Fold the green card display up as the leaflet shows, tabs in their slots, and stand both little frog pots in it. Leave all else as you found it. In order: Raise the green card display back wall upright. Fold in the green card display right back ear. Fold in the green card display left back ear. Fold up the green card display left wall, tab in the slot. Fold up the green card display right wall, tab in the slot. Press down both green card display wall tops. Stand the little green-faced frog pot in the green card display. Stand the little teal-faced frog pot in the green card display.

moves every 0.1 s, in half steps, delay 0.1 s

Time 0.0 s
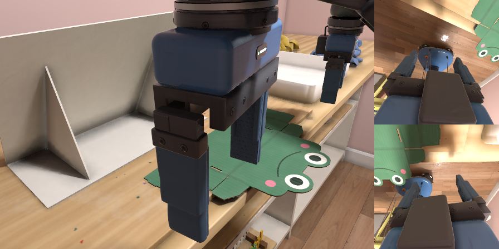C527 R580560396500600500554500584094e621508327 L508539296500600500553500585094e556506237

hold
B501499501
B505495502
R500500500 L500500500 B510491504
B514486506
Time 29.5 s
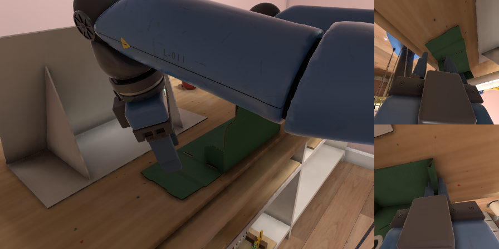C527 R540579402500600501570500572012e612516367 L492562343521596521492480598044e546513284

L479512492505536510500
L478514494505534510500
L476514494505534508500
L479514492503536508500
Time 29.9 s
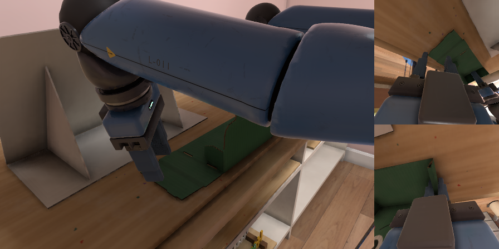C527 R540579402500600501570500572012e612516367 L488566341519596519520477595044e543513285

L479514492503534510500
L476514494505534510500
L478516494505536508500
L481516492503534508500
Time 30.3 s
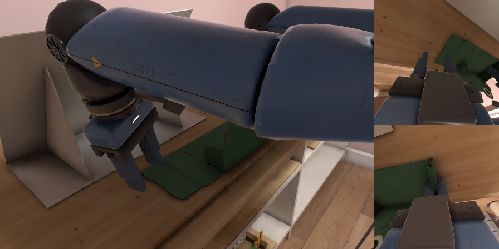C527 R540579402500600500570500572012e612516367 L482569340517597518546476585044e540512286

L480514494503532508500
L482512495504528506500
L486508495502520504500
L492504497500512504500
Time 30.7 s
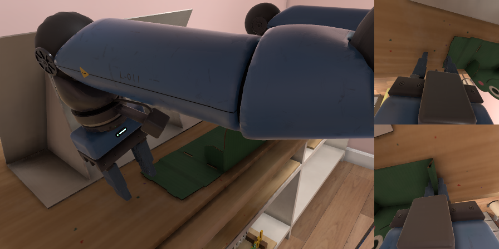C527 R540579402500600500570500572012e612516367 L478572338516597516566477572044e537511287

hold
hold
hold
R500498500491500507500 L508504501502500498500
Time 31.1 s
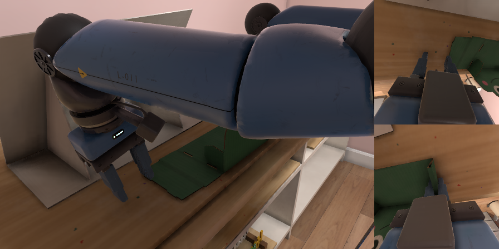C527 R540579402500600500570500572012e612516367 L478572338516598516568478570044e537510287

R500498500485500515500 L516508501504500496500
R502498502483502517500 L519504508504498496500
R502498502485500515500 L521496516
L519484519
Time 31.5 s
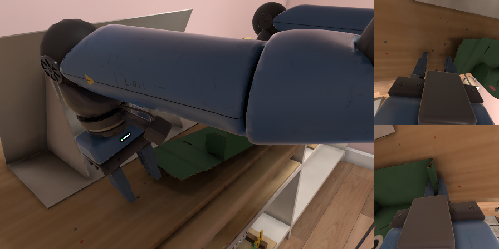C527 R540579402490599490569514571012e613516365 L481573339518597518567475569044e538511286

R500500500500500500500 L517472517
R500500498507500492500 L515466517496500504500
R498500498509500491500 L519468519491500509500
R496498498509500493500 L526476526489500511500
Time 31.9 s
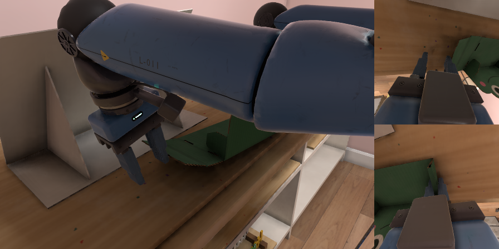C527 R541579402492599492570512571012e614516365 L484567343515598516568478570044e540511287

R498498498507500492500 L534484533487500511500
R498498498506500494500 L539490537491500507500
R498498500506500494500 L539494537500500500500
R498498500504500494500 L537498537511500491500
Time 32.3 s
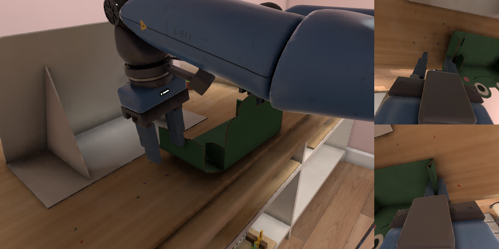C527 R541579402497600498570503572012e613516366 L492564350509599509569488571044e544512290

R498500498504500496500 L535500537519500481500
L535506535524502476500
L535510535526500474500
L532518531526500474500
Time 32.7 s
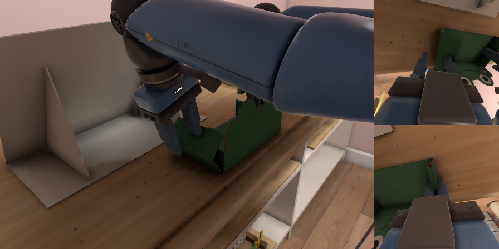C527 R540579402500600501570500572012e612516367 L500564358523595523566468568044e544512290

L524522524524500476500
L513516513515500485500
R500498500
hold
